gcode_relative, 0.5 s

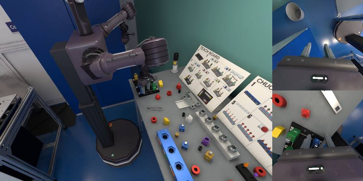R 342 -109 80, 0 0 -100, -80 -60 0, 46. L 322 533 143, -1 0 -100, -43 -90 0, 46. Base. Camera 180 -795 707, 10 74 -66, 97 -22 -11

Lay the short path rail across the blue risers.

T1 G91 G1 X9.8 Y-65.4 Z-8.9 A0.2 B0.3 C19.4 S46.2
